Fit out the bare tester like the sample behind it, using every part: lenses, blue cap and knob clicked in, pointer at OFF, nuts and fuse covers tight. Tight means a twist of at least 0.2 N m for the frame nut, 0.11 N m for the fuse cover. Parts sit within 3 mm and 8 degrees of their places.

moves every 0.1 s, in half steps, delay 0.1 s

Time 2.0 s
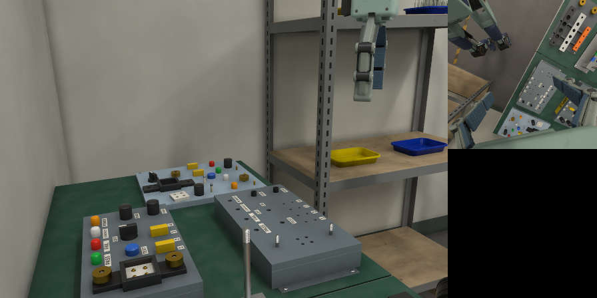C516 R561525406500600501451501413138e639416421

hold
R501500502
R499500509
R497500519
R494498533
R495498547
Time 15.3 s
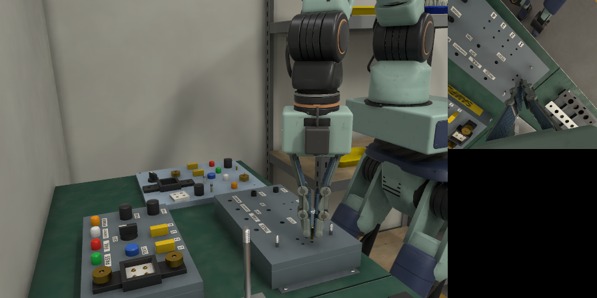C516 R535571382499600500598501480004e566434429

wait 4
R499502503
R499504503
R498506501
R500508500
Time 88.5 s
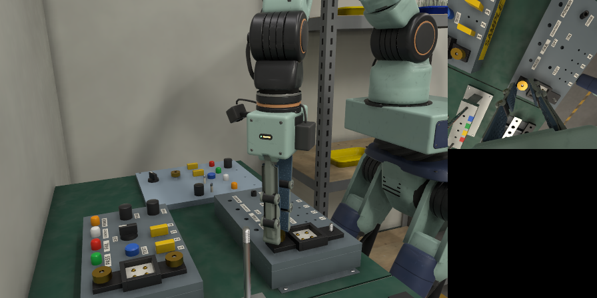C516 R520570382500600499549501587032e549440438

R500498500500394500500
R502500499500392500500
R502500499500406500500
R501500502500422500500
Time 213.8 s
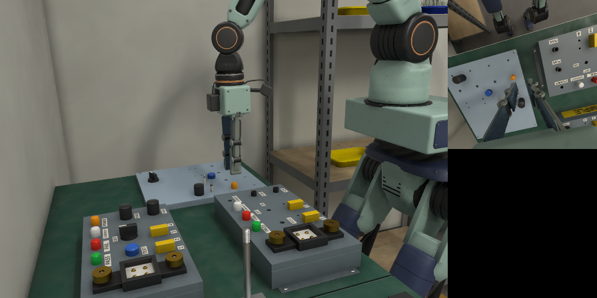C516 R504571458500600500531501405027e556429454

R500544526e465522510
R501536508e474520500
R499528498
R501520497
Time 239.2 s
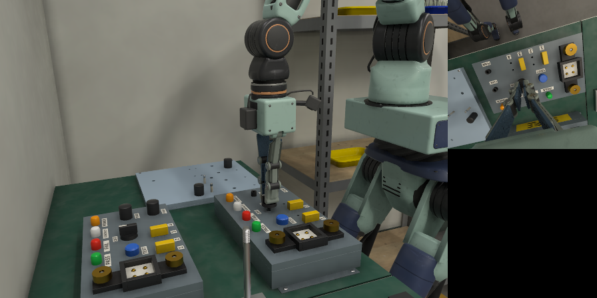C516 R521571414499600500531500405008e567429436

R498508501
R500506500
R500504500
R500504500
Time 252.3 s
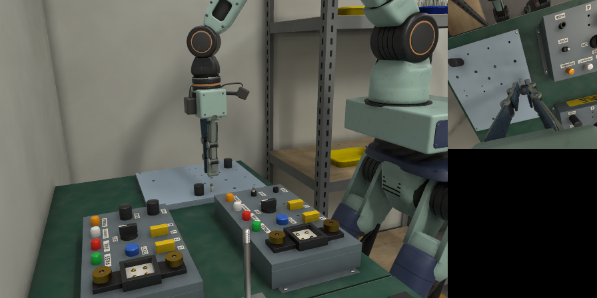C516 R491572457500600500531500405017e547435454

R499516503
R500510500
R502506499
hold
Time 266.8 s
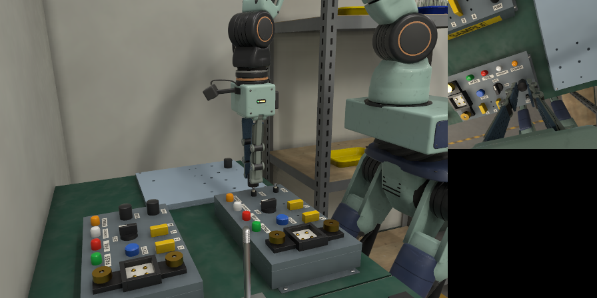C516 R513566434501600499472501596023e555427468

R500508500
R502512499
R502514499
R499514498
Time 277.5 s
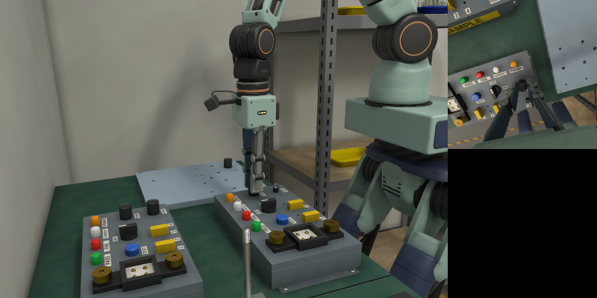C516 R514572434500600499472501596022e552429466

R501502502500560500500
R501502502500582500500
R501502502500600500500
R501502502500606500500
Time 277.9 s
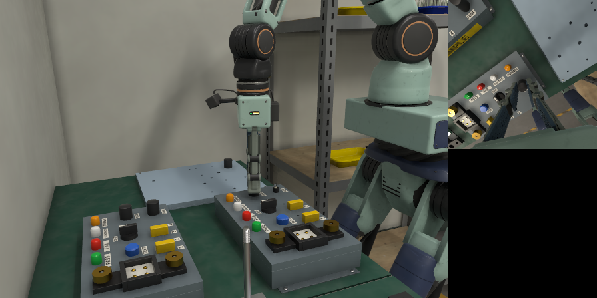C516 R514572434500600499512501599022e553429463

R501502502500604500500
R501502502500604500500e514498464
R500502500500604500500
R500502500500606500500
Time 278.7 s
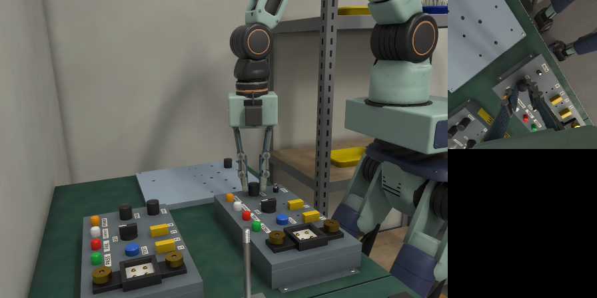C516 R515572434499600499599501486022e559428450

R498502501500604500500
R498502501500602500500
R498502501500606500500e515506462
R498502501500606500500
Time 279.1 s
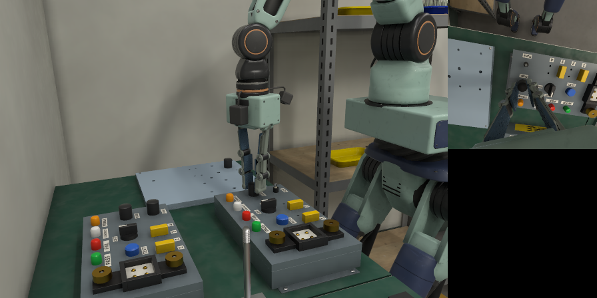C516 R515572433499600500561500421022e561428444

R498502501502604499500
R498502501500606500500
R496502501500606500500
R496502501502606499500
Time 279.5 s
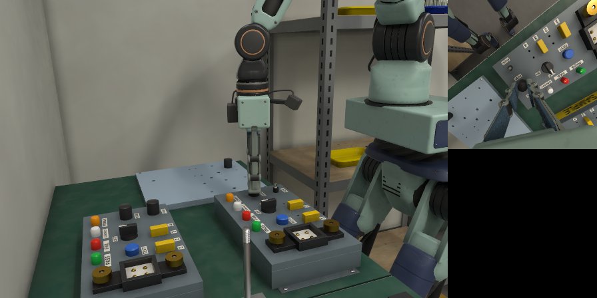C516 R515572432500600500486500401022e565430437

R497502503500604500500
R499502503501606502500
R499502503502606499500
R499502503502606499500e519520456
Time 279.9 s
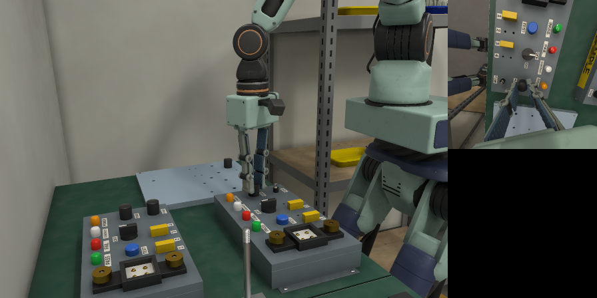C516 R514572432501600500420501440022e568432430

R500502504502604499500
R500502504502604499500
R500500504502604499500
R499500503502606499500
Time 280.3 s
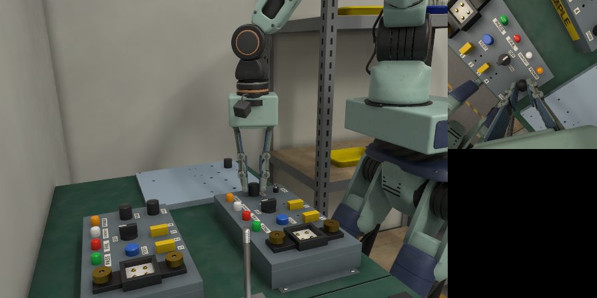C516 R513572433501600500401501515022e571436421

R501502502502604499500e518532454
R501502502502606499500
R501502502502604499500
R501502502500590500500
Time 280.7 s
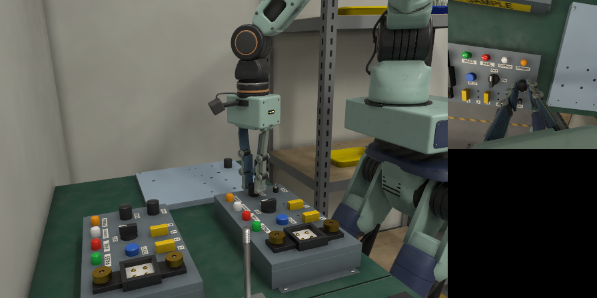C516 R513572433500600499443501582022e575442412

R501502502500574500500
R501502502500544500500
hold
hold
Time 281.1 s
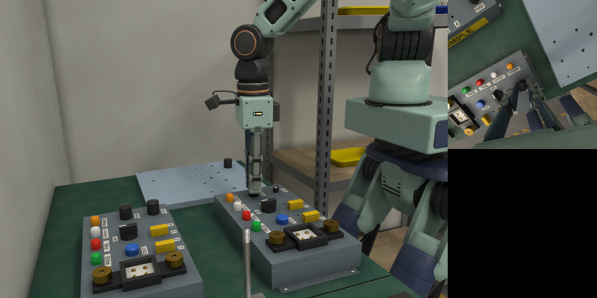C516 R514572434500600499492501600022e577446408

R501502502499500498515
R501502502499500498509
hold
hold
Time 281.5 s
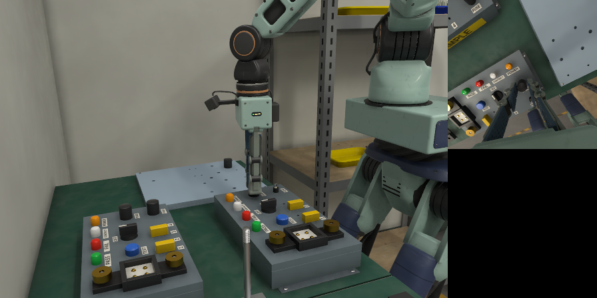C516 R514572434501600499493501600032e577446408

R500498500500494500500
R500498500500468500500e501496504
R500500500500440500500
R500500500500416500500
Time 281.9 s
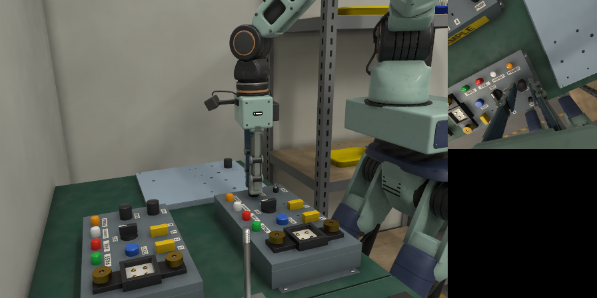C516 R514572434501600499483501599032e577446408

R500500500500402500500
R500500500501396502500
R500500500500396500500
R500500500500394500500
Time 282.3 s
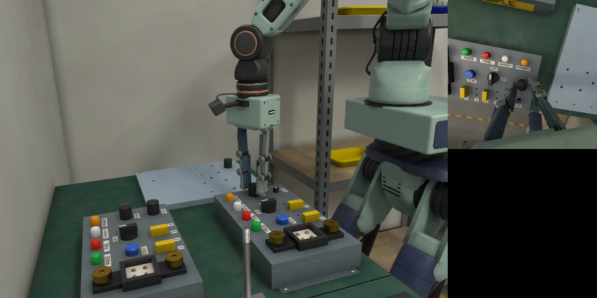C516 R513572434501600500431501572032e574440415

R497500499500396500500
R499500498500396500500
R500498500500394500500e486482534
R501498502500394500500
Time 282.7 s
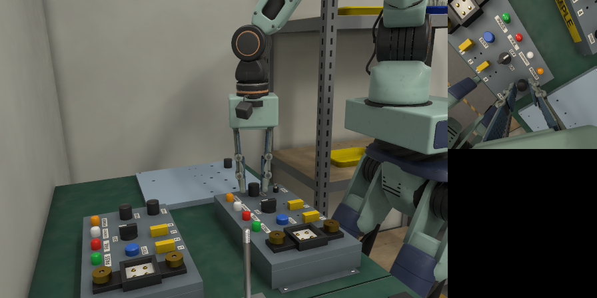C516 R513572433501600501400501491032e570435423

R502500499500394500500
R502500499499398498500
R500500500499396498500
R500500500500396500500
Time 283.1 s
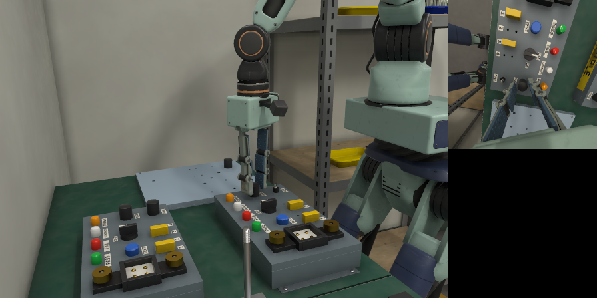C516 R514572432500600501437501423032e567432431

R500500500500394500500
R500498500500398500500
R498498501500398500500e487494527
R501500502500396500500
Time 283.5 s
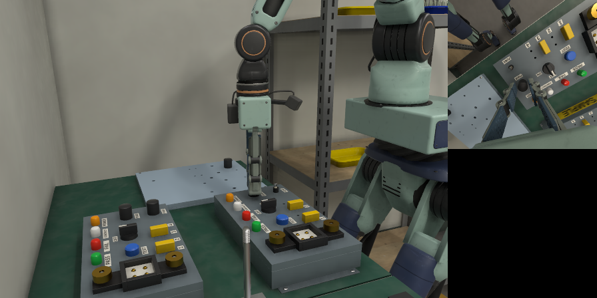C516 R515572432499600501510501401032e564429439

R500502500499394498500
R500500500499394498500
R500498500500398500500
R500500500500396500500
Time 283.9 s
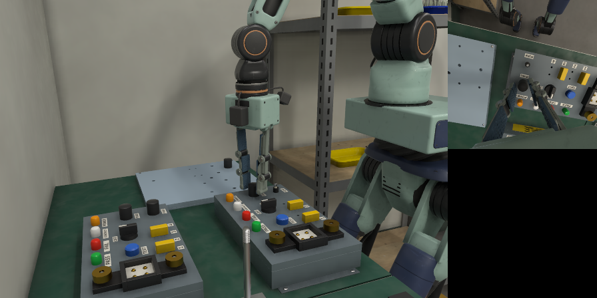C516 R515572433499600500578501438032e560428445

R500500500500396500500
R500500500500396500500
R500500500500396500500e490500523
R500502500500396500500
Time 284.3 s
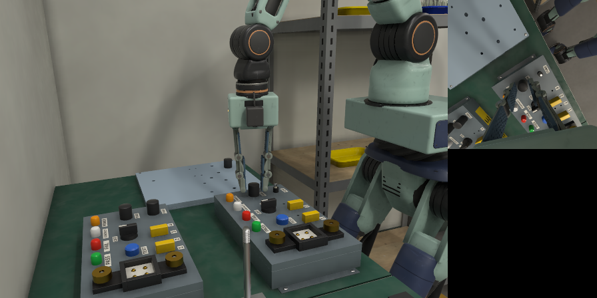C516 R515572434499600500599501512032e558428452

R500502500500396500500
R501500502500396500500
R501500502499396498500
R500500500499396498500
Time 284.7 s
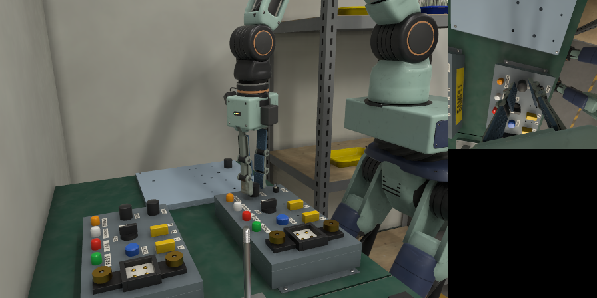C516 R514572434499600500561501579032e555428458

R499500498500398500500
R502500499500410500500e492502523
R502500499500428500500
R500500500498458501500
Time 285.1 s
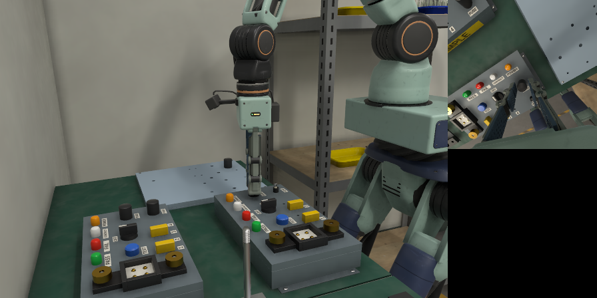C516 R514572434500600500491500600032e552429464

hold
R500500500500498500500
hold
hold
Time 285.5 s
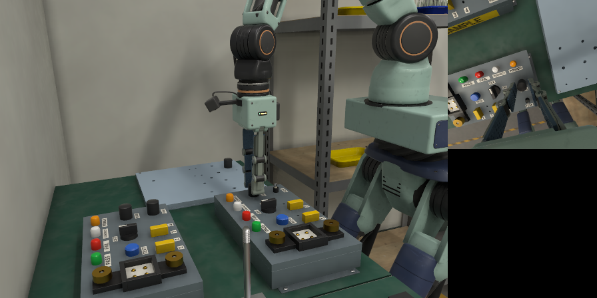C516 R514572434500600499472501596032e552429466

hold
R499500498
R499500498500502500468
hold
hold
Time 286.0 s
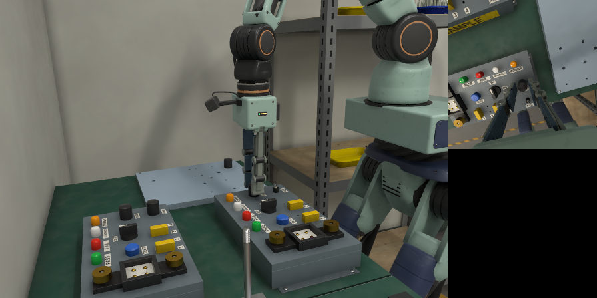C516 R514572434500600499473501596027e552429466

hold
hold
hold
R500498500500504500500
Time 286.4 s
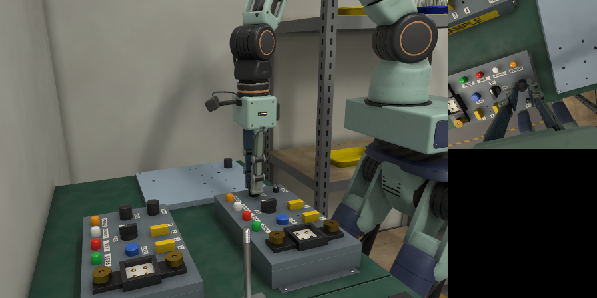C516 R514572434500600499473501596023e552429466

R500498500500530500500
R500498500500562500500
R500498500500584500500
R500498500500598500500
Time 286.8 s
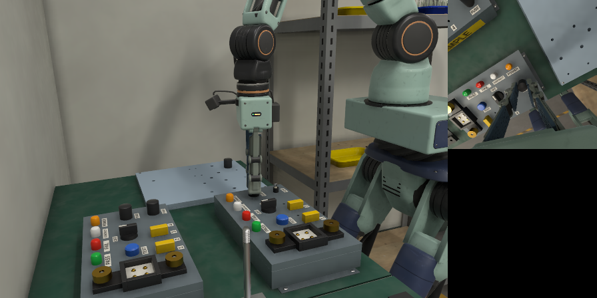C516 R514572434500600499504501600023e552429464

R500498500500606500500
R500498500500608500500
R500498500500608500500e516496465
R500498500500606500500
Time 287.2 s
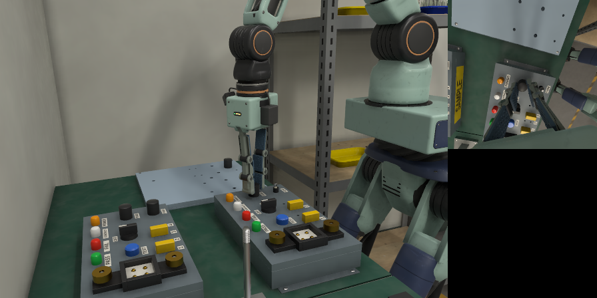C516 R515572434500600499574501567023e555428458

R499498498500604500500
R499498498500604500500
R499498498501606502500
R499498498501606502500
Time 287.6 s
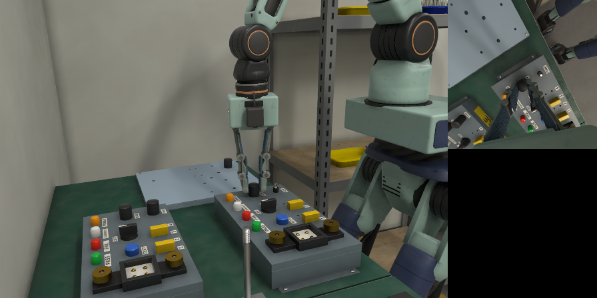C516 R515572433500600500600500493023e558428451

R499498498500606500500
R499498498501606502500e517502467
R500498500501606502500
R500498500500606500500
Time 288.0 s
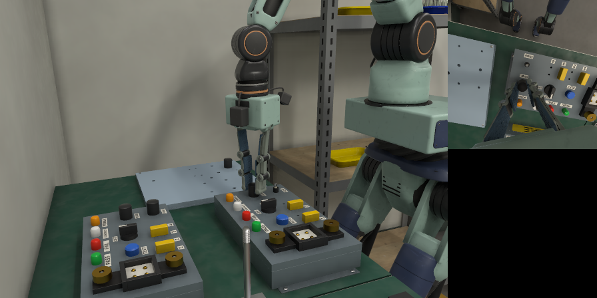C516 R515572433499600500565501424023e561429444

R500498500500606500500e519506462
R500498500501606502500
R499498498503606501500
R499498498500606500500
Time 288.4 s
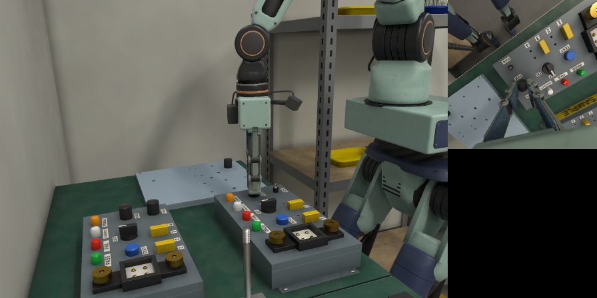C516 R515572432500600501500501400023e564430437

R499498498500606500500
R497500499502606499500
R498500501502608499500
R498500501500606500500
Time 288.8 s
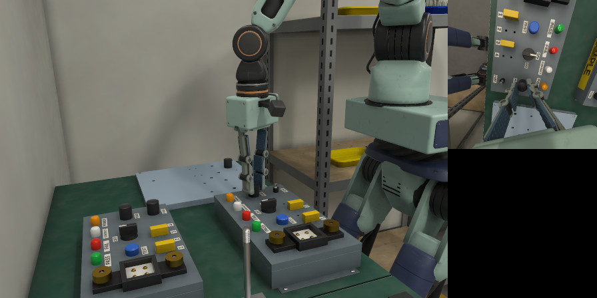C516 R514572432501600501421501439023e567432430

R500500500500604500500
R500500500502606499500e521522455
R500500500502606499500
R500500500502606499500
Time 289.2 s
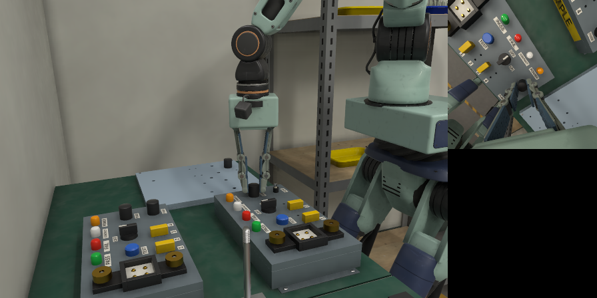C516 R513573433501600500401501515023e571436422

R500500500500606500500
R500500500500606500500
R500500500502608499500e519534456
R500500500502604499500
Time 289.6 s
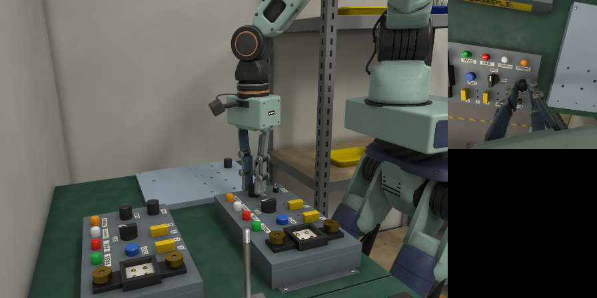C516 R513573433501600499441501581023e574441414

R501500502500594500500
R503500501500578500500
R503500501500546500500
R500500500500518500500
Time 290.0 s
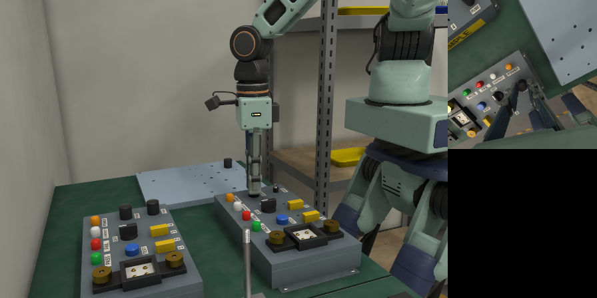C516 R514572434500600499499501600023e577447407

R500500500500506500500
hold
R502500499500502500514
R502500499500502500508
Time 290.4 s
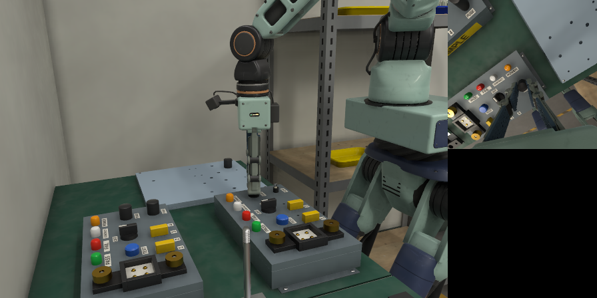C516 R514572434500600499502501600022e577447406

hold
hold
hold
hold
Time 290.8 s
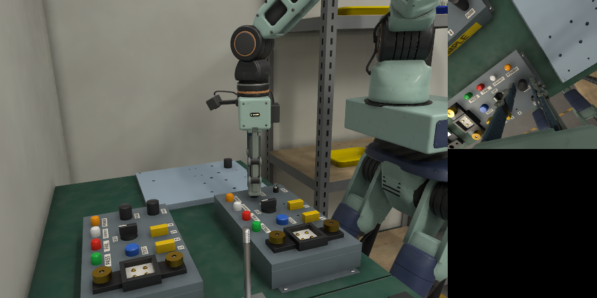C516 R514572434500600499503501600037e578447406

hold
hold
hold
R498492501
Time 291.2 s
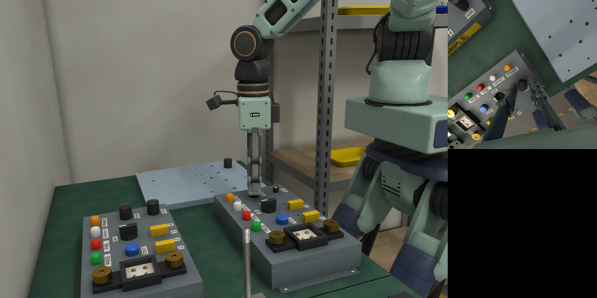C516 R514572434500600499503501600031e578447406

R498480501e511496500
R499468503500494500500
R499460509500484500500
R495460530500466500500
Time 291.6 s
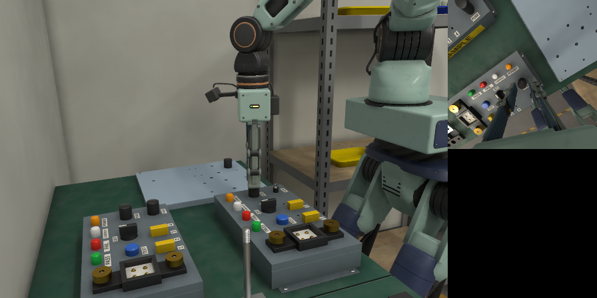C516 R514567434500600499500501600031e580446407

R489468552500450500506
R483478565500438500500
R483486570502430499500
R486492572502420499500
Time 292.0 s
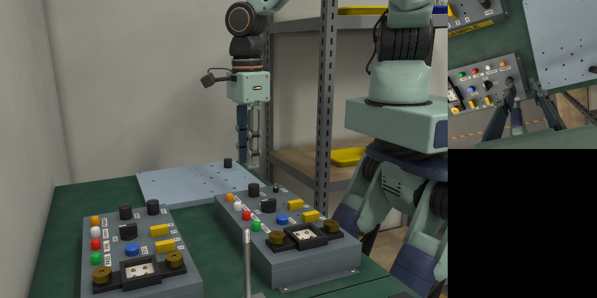C516 R511561445500600499461501592037e577438416

R487496574500414500500
R487500574500408500500
R486502572500404500500
R485504571500398500500
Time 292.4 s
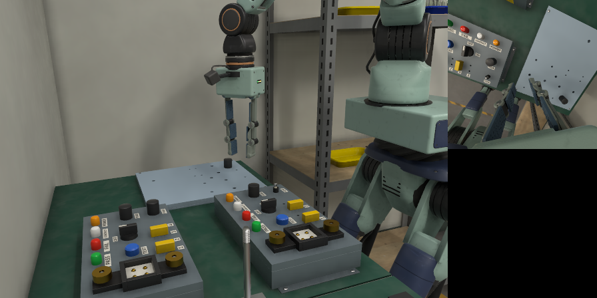C516 R508561461501600500413501549037e568432430

R486504572500396500500e467490563
R487506570501396502500e470494560
R489510569501396502500
R488510572500398500500
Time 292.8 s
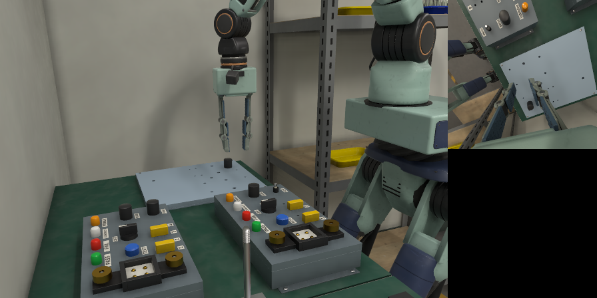C516 R505562476501600500404501473037e560429445

R485512571500400500500
R483516570501402502500
R485522569501406502500
R488528565500410500500
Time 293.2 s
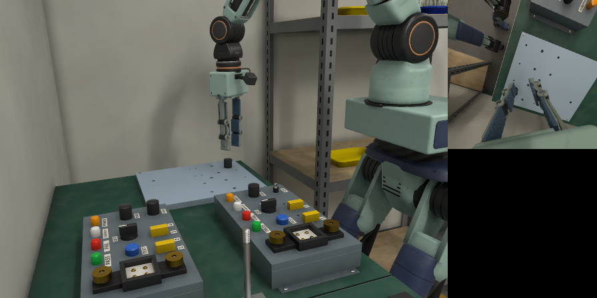C516 R503565491500600501447501415037e553429459

R490532560500416500500
R493530542501426502500
R496524523501434502500
R500522511501444502500
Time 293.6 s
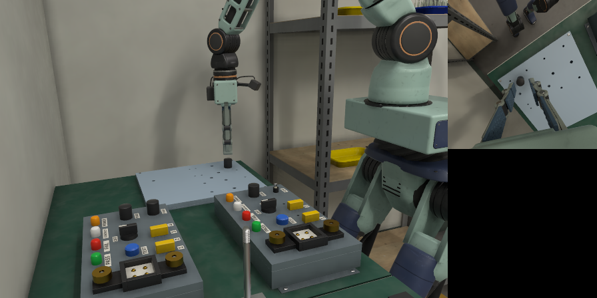C516 R501572502500600500506500400037e547433472

R500518504500458500500
R501514502500474500500
R499508498
hold
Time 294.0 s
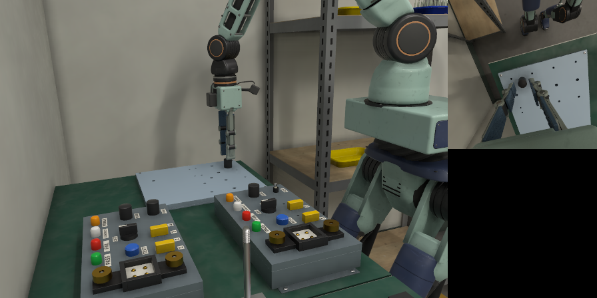C516 R501575503500600500532500405037e545434477

hold
hold
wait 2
R500506500
R500512500
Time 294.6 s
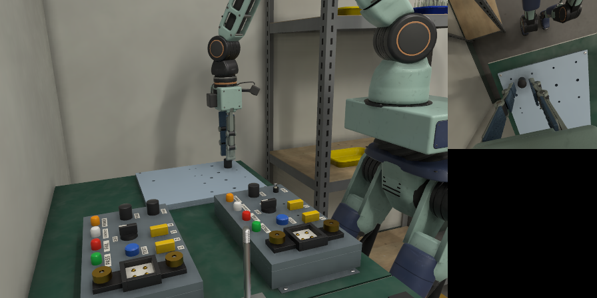C516 R501576503499600500532500405037e545434477

R500516500
R500514500
R500514500
R498512501
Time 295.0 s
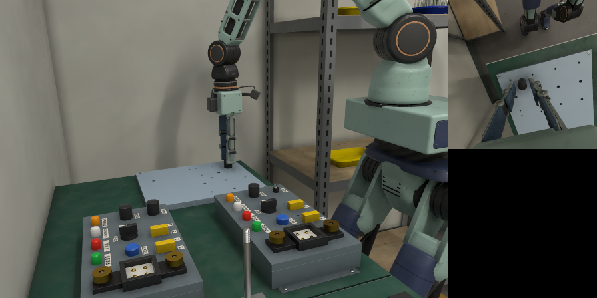C516 R501579503499600500532500405037e543436478

R498506501
hold
hold
R500500500
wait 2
R500500500500502500463
hold
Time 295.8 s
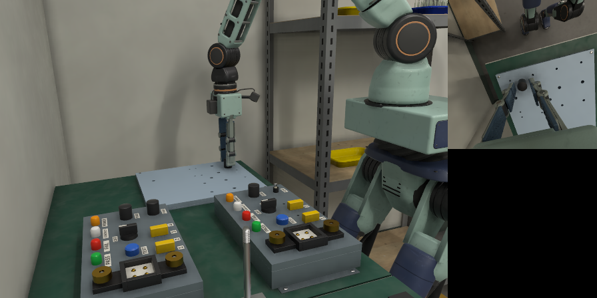C516 R501580503499600500531500405037e542437478

hold
hold
hold
hold
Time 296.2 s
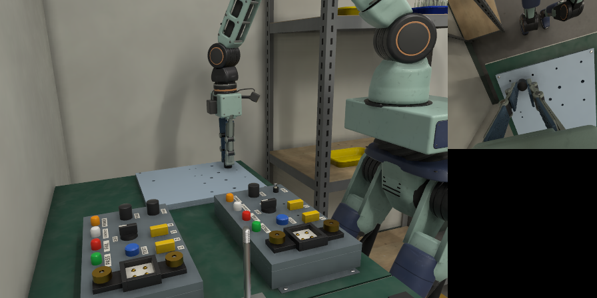C516 R501580503499600500531500405023e542437478

hold
hold
R500492500502494499500
R501482497502486499500
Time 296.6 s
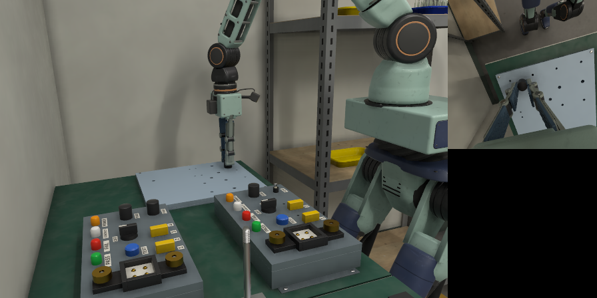C516 R501580503499600500531500405023e542437478

R504466490500470500500
R508454477500452500500
R515446457500436500500e549460482
R522450437499428498500
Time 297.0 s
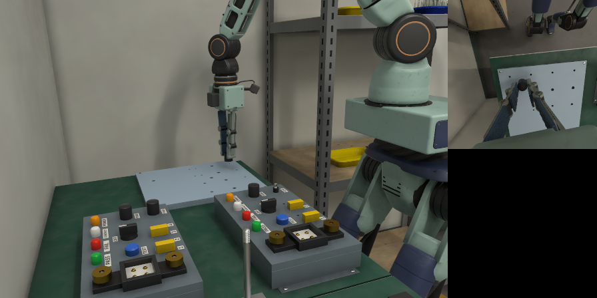C516 R502573501499600501551501414023e548432477

R528458424499418498500
R530466419499412498500
R533474416500406500500
R535480415499402498500
